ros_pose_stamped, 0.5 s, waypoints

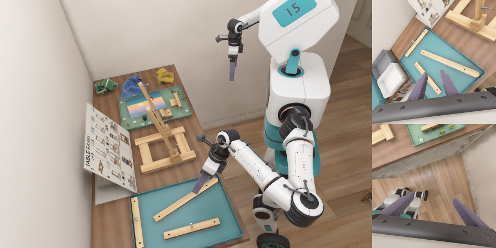R 321 -302 230, 0 0 -100, 0 -100 0, 128. L 381 418 164, 40 22 -89, -15 -94 -30, 42. Base. Camera 225 964 1042, 22 -69 -69, -97 -23 -9
right_pose: {position: {x: 0.3215, y: -0.3021, z: 0.2300}, orientation: {x: -1.000, y: 0.001, z: 0.000, w: 0.000}}
right_gripper: {position: 0.1280}
left_pose: {position: {x: 0.3812, y: 0.4181, z: 0.1638}, orientation: {x: -0.966, y: 0.105, z: -0.193, w: 0.135}}
left_gripper: {position: 0.0421}
base: {forward: 0.0000, left: 0.0000, turn_left: 0.000}

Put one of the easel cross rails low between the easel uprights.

right_pose: {position: {x: 0.3215, y: -0.3020, z: 0.2300}, orientation: {x: -1.000, y: 0.001, z: 0.000, w: 0.000}}
left_pose: {position: {x: 0.3705, y: 0.4870, z: 0.1310}, orientation: {x: -0.966, y: -0.180, z: -0.174, w: 0.057}}
